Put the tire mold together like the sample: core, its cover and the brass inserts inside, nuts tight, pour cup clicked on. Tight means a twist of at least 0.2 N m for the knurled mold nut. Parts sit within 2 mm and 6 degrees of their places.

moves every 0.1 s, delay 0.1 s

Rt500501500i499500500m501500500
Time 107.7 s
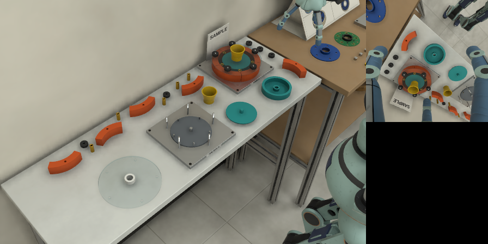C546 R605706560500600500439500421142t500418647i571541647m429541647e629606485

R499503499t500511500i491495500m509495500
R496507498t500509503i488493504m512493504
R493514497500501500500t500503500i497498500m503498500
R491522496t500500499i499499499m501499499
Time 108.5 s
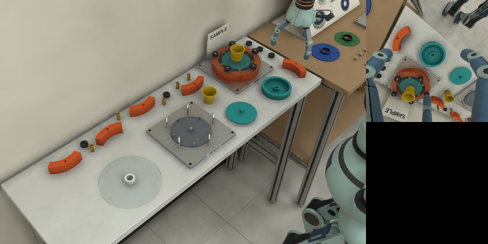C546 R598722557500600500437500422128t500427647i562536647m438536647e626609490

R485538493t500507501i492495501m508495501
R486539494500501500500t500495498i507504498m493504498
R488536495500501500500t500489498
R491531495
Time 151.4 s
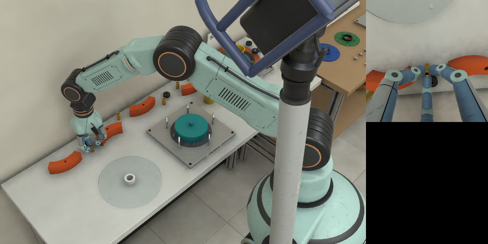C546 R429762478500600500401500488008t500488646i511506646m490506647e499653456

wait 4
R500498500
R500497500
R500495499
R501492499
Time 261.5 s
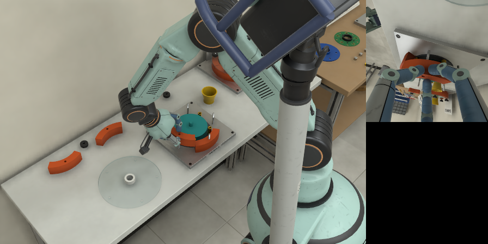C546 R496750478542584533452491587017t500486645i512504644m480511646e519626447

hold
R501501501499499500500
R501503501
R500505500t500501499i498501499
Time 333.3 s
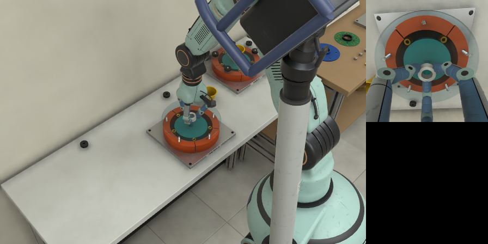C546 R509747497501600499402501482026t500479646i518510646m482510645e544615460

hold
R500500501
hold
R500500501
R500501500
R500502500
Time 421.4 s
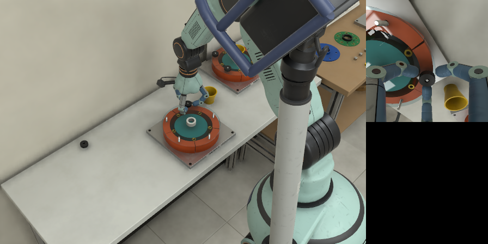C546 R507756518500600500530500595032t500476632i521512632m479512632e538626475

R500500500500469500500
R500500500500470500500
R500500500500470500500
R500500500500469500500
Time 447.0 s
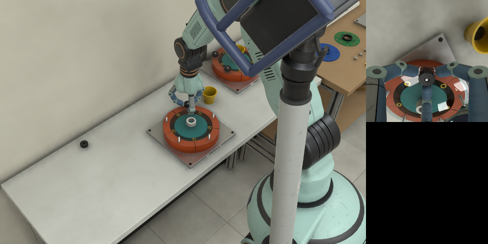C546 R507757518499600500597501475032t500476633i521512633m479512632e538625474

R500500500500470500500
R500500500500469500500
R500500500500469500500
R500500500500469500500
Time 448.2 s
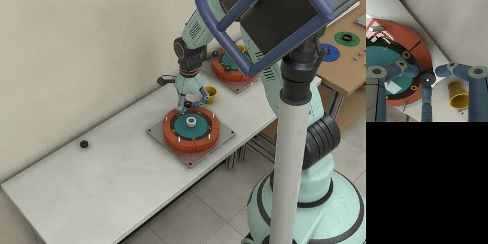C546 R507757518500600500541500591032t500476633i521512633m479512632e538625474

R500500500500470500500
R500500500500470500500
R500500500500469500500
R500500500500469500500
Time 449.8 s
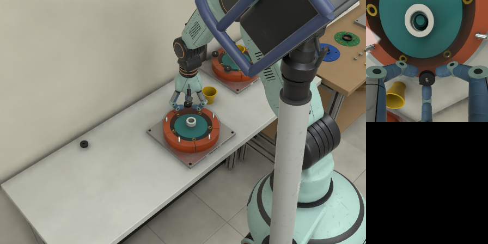C546 R507757518500600500412500548032t500476633i521512633m479512632e538625475

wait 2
Rt500505500i496497500m504498500
hold
Rt500505500i495497500m504498500
Rt500504500i495498500m504498500
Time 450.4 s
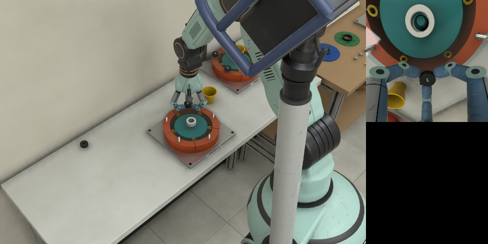C546 R507757518500600500412500548025t500480633i518510633m482510633e538625474

Rt500503500i499500500m501500500
Rt500499499i498499498m502499499
Rt500501497i495497496m504498497
Rt500503497i493496495m507496496
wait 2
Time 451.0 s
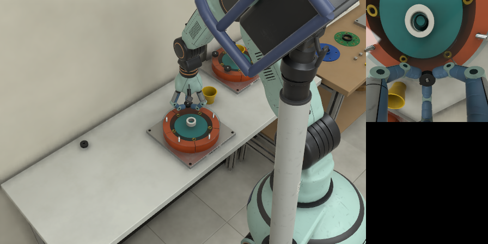C546 R507757518500600500412500548021t500482632i516509632m483509632e538625475

Rt500502499i494497497m505498497
Ri495497497
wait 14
R500499499500503500500
R500499499500510500500
R500500500500514500500
R500500500500515500500
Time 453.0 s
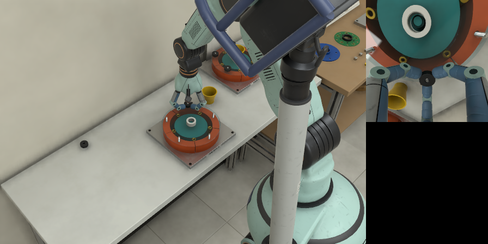C546 R507757518500600500416500554021t500482632i517509632m484510632e538625474

R500499500500515500500i494498497m504497497
R500499500500516500500
R500500500500516500500
R500500500500515500500
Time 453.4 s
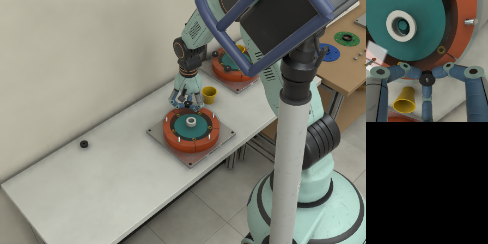C546 R507757518500600500428500570021t500482632i517509632m484510632e538625475

R501499500500515500500
R501499500500515500500
R500500500500515500500
R500500500500516500500m505497497
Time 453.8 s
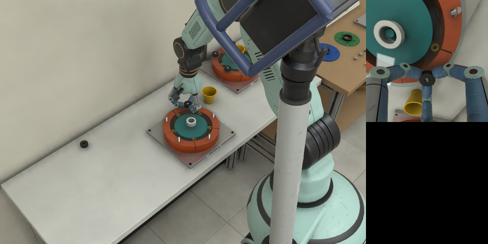C546 R507757518500600500449500586021t500482632i517509632m484509632e538625475

R501499500500516500500t500503498i493497496
R501499500500515500500
R500500500500515500500
R500500500500515500500t500504498i492497496m506496497
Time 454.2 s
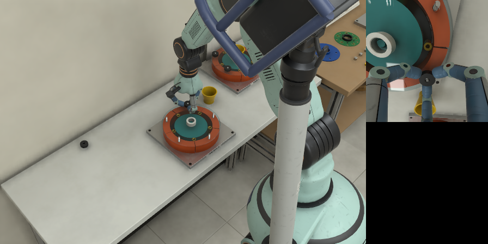C546 R507757518500600500470500595021t500482632i517509632m484509632e538625475

R500499500500516500500
R500499500500515500500
R500500500500511501500
R501500500500506501500
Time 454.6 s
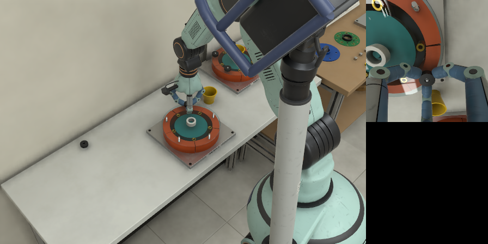C546 R507757518500600499493501600021t500482632i516509632m484509632e538626475

R501499500500502500500t500502498i495498497m504498497
hold
Rt500503498i493497496m505498497
R500500499500508500500m505497497
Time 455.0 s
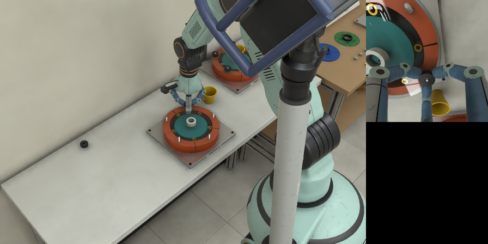C546 R507757518500600500498500600021t500481632i516509632m484509632e538625475

R500500499500523500500m506497497
R500500500500533500500t500504498i492496495
R500499500500537500500
R500499500500537500500
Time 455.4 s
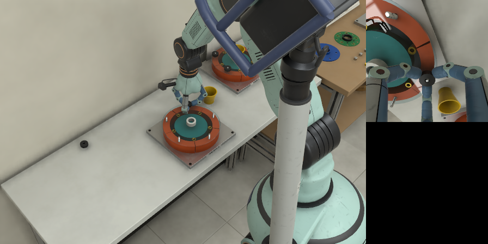C546 R507757518500600500527500596021t500482632i516508632m484509632e538626475

R500500500500537500500
R500500500500537500500i492497496
R501499500500537500500
R501499500500536500500
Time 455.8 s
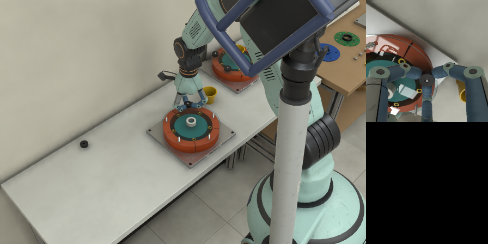C546 R507757518500600500574501567021t500482632i516508632m484509632e538626475

R500500500500537500500
R500500500500537500500
R500500500500537500500
R500500500500537500500
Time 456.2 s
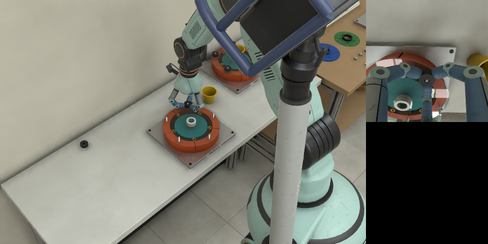C546 R507757518499600500598501518021t500481632i516508632m484509632e538625475

R500499500500537500500
R500499500500537500500
R500500500500528500500
R500500500500514500500
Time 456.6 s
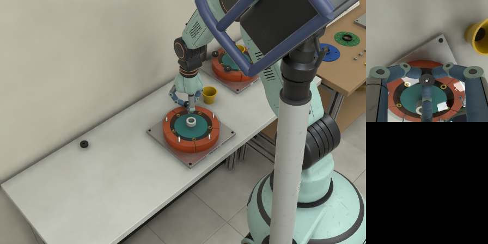C546 R507757518499600500593501463021t500481632i516508632m484509632e538625475

Rt500503498i494497496m505497497
Rt500502499i495498497m504498498
hold
R500500500500500500500t500501500i497499499m502499499
Rt500501500i499500500m501500500
Rt500498500i502501500m498501500
Rt500496500i503502500m497502500
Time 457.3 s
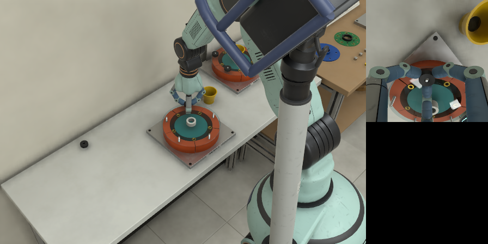C546 R507757518499600500588500452022t500481632i517509633m483510633e538625475

Rt500496500i503502500m497502500
hold
Ri502502500m498501500
hold
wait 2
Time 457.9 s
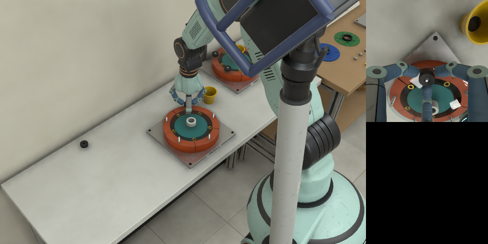C546 R507757518499600500588500452031t500476632i521511633m479512633e538625475

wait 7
R500500500500493500500
R500500500500481500500
R500500500500472500500
R500500500500469500500
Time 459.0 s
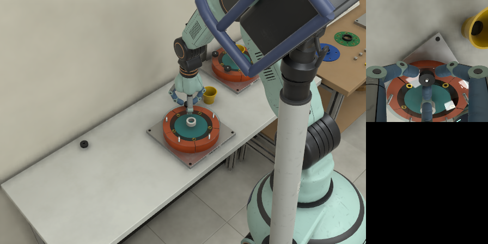C546 R507757518499600500591500459032t500476632i521512633m479512633e538625475

R500500500500469500500
R500500500500469500500
R500500500500470500500t500499500
R500500500500470500500
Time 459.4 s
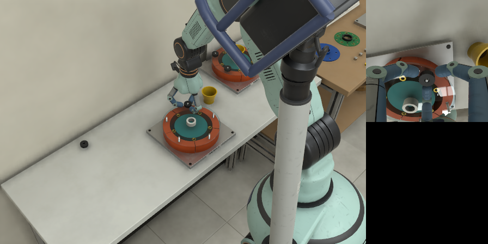C546 R507757518500600500600500510032t500476632i521512633m479512633e538626475

R500500500500469500500
R500500500500469500500
R500500500500469500500
R500500500500469500500
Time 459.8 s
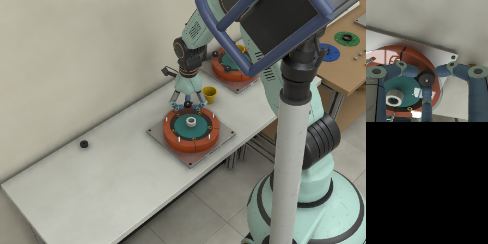C546 R507757518500600500585500553032t500476632i521512633m479512633e538626475

R500500500500470500500
R500500500500470500500
R500500500500469500500
R500500500500469500500
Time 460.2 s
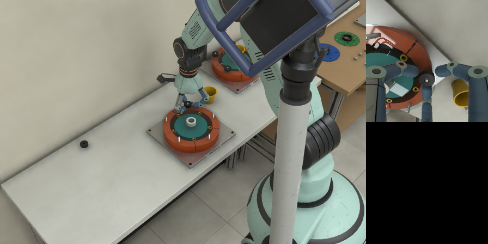C546 R507757518500600500552500586032t500476632i521512633m479512633e538626475

R500500500500469500500
R500500500500470500500
R500500500500470500500
R500500500500469500500
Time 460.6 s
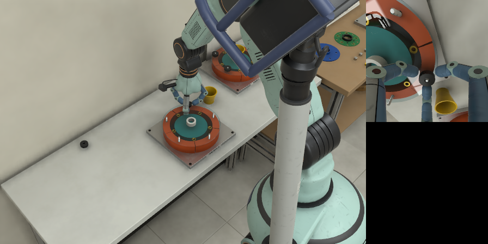C546 R507757518500600500508500600032t500476632i521512633m479512633e538626475

R500500500500469500500
R500500500500470500500
R500500500500469500500
R500500500500469500500
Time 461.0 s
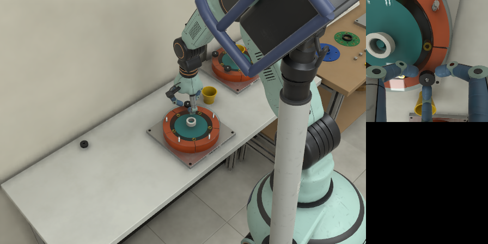C546 R507757518500600500463500593032t500476632i521512633m479512633e538626475

R500500500500470500500
R500500500500469500500
R500500500500469500500
R500500500500476500500
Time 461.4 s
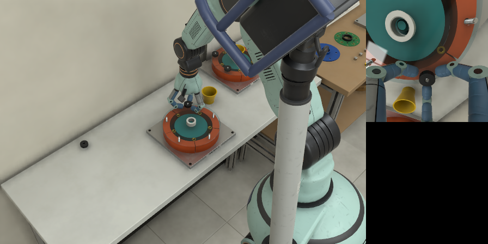C546 R507757518500600500425500566032t500476632i521512633m479512633e538625475

hold
hold
R500500500500500500500
hold
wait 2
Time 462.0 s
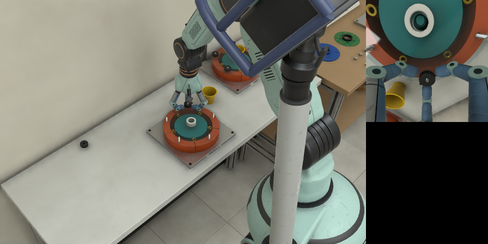C546 R507757518500600500412500548032t500476632i521512633m479512633e538625475

hold
Rt500505500i495498500m504498500
hold
Rt500505500i495498500m504498500
Rt500503500i496497500m504497500
Rt500501500i500499500m504497500
Rt500500499i498498498m502499498
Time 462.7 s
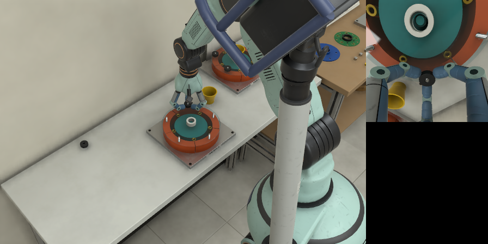C546 R507757518500600500412500548023t500481632i517510633m483510633e538625475

Rt500502498i495497496m505497496
Ri494497496
hold
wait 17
R500500500500509500500
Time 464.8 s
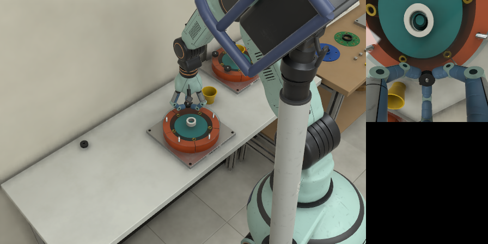C546 R507757518500600500412500548021t500481632i516509632m484509632e538626475

R500500500500525500500
R500499500500536500500
R500499500500539500500
R500500500500539500500m505497497
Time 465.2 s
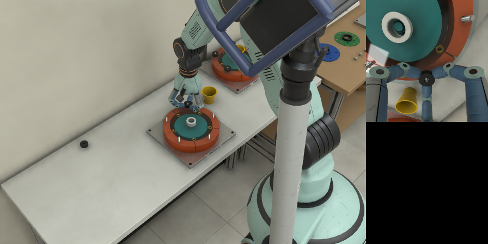C546 R507757518500600500437500578021t500481632i516509632m484509632e538626475

R501500500500540500500t500503498
R501500500500539500500i494498497
R500500500500539500500
R500499500500540500500i493498496
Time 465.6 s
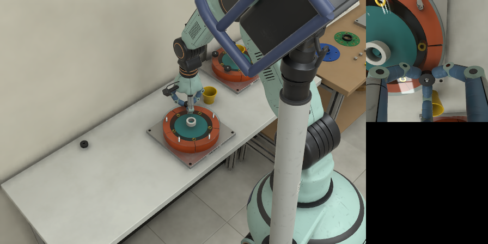C546 R507757518500600500491500600019t500482631i516508632m485509632e538626475

R500499500500541500500t500503499i493497497m505496497
R501500500500540500500t500504499
R501500500500539501500
R500500499500540500500t500504498m504495497
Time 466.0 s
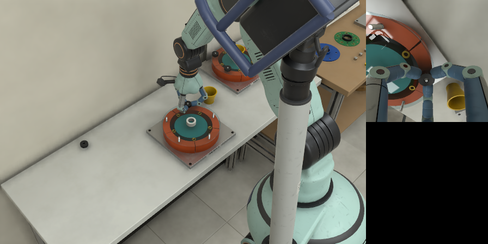C546 R507757518500600500550500587018t500482632i515506632m487510631e538626475

R500500500500540500500i492500496
R500500500500540500500m503494497
R500500500500540500500
R500500500500540500500
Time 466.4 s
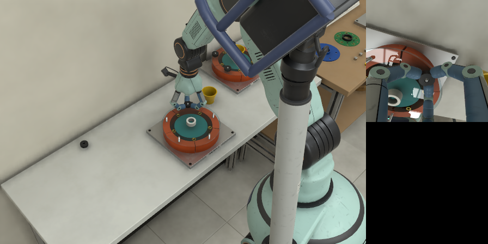C546 R507757518500600500586501550018t500482632i516506632m487511631e538626475

R501500500500541500500i492502497m502491497
R501500499500540500500
R500500500500540500500i492504497m500489497
R499500500500540500500
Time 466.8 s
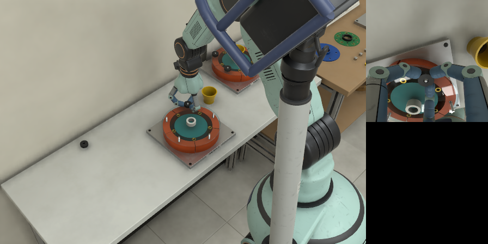C546 R507757518499600500599501486019t500480632i516505632m488512631e538626475

R499500500500531500500
R499500500500516500500
hold
hold
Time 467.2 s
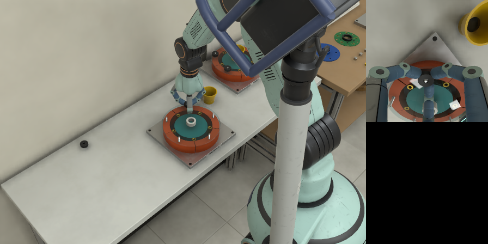C546 R507757518499600500588501452020t500481632i515507632m486512632e538626475

R500500500t500504498i495500498m504495497
Rt500501499i498500499m501497499
Rt500499500i501500500m499500500
Rt500497500i503502500m496501500
Rt500495500i504503500m495501500
hold
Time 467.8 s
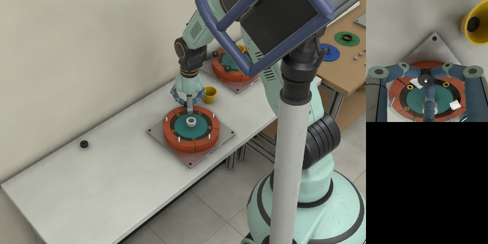C546 R507757518499600500588501452022t500479632i516507632m487514632e538625475

Rt500498500i503502500m497500500
Ri502502500m497499500
hold
Rm498498500
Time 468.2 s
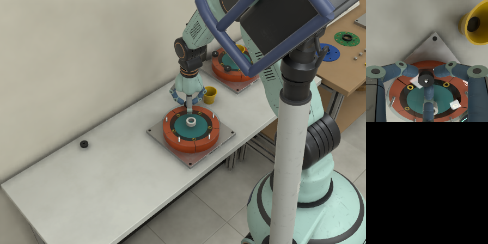C546 R507757518499600500588501452031t500475632i520510632m481514632e538625475

Ri500501501m499499501
hold
hold
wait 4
R499500500500493500500
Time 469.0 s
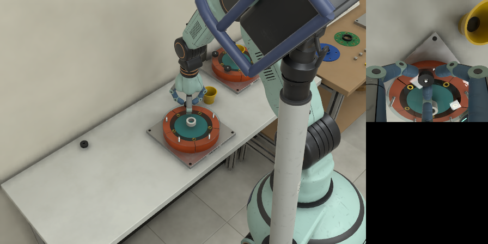C546 R507757518499600500588501452032t500475632i521512633m480513633e538625475

R499500500500481500500
R500501500500472500500
R500501500500469500500
R500500500500469500500m499500500
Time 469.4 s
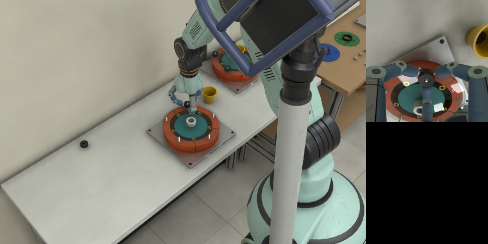C546 R507757518499600500598501480032t500475632i521512633m480512633e538626475

R499500500500469500500
R499500500500476500500
R500500499
R501500499500498500500
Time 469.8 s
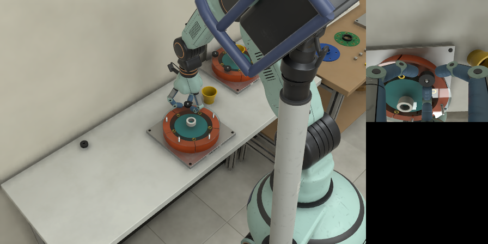C546 R507757518500600500598500519032t500475632i521512633m479512633e538626475

hold
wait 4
Rt500505500i495497500m504497500
hold
Rm504497500
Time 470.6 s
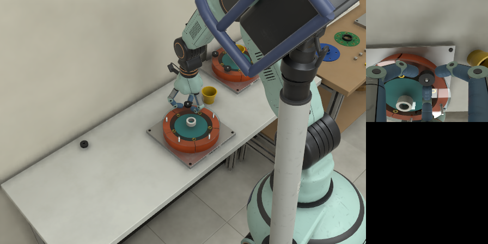C546 R507757518500600500598500519031t500476632i520511633m479512633e538626475

Rt500503500i500500499m505498500
Rt500498500m505498500
Rt500500499i496498497m502499498
Rt500502498i492496496m504498496
